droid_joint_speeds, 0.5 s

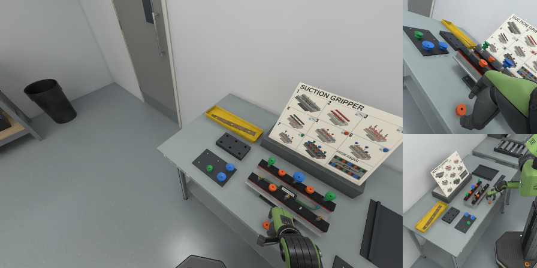R joints -29 14 130 -64 22, 329 -213 913, 2 2 -100, 98 -18 2, 26, tips 15 18 124, 15 76 126, 6 44 74, -10 40 66. Torso joints 844. Base. Camera 128 13 1598, 66 11 -74, 17 -99 0

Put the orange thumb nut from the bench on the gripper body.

[0.01, -0.01, 0.02, -0.05, -0.05, 0.72, 0.000, -0.003, 0.001, 0.000, 0.004, 0.001, 0.000, 0.000, 0.006, 0.000, 0.000, 0.000, 0.000, 0.000, 0.000, 0.000]
